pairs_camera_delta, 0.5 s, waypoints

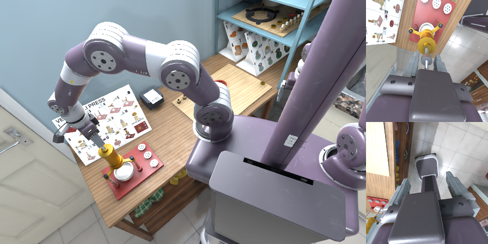R 457 -90 804, 12 60 79, 90 27 -34, 94. L -340 73 764, 12 61 78, 74 47 -48, 40. Base. Camera 948, -12 -60 -79

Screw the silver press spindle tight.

R: position x=+0 y=+0 z=+0 | L: position x=+0 y=+0 z=+0 rotation rx=-6.6 ry=-36.0 rz=-46.3 | base forward=+0 left=+0 turn_left=+0.0
